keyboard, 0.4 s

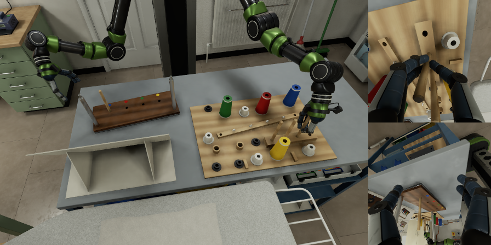R -569 718 757, 41 91 -6, 12 0 99, 110, tips 0 -65 146, 12 62 147, -12 63 147. L 447 721 501, 0 100 0, -13 0 -99, 0, tips 0 7 146, 12 -10 147, -12 -10 147. Base. Camera 813, -3 80 60, 100 4 0

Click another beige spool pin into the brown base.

L> a1 r11 s3
